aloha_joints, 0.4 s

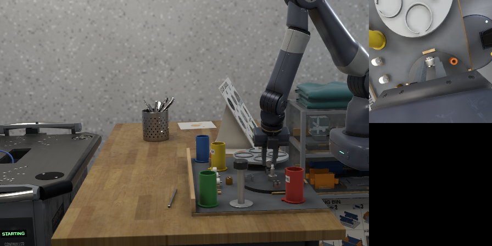R joints -11 45 113 -39 32 139, 385 -11 68, -1 -34 -94, -100 4 0, 23. Torso joints 520. Base. Camera 752 1704 534, -5 -98 -19, -100 6 -3
[-0.195, 0.793, 1.972, -0.676, 0.565, 2.419, 0.21, 0.520, 0.000, 0.000, 0.000]

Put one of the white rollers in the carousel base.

[-0.199, 0.816, 1.962, -0.687, 0.557, 2.436, 0.19, 0.520, 0.000, 0.000, 0.000]
